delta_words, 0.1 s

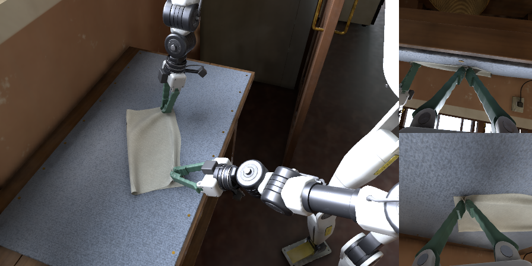R -116 764 818, -24 97 -10, 37 0 -93, 2. L -65 760 540, -79 47 39, -44 0 -90, 1. Camera 780, 0 74 68, 100 0 0

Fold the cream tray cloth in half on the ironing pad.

R left 1 down 1 away 2 tipaway 0 open 21 L left 1 down 2 near 2 open 21
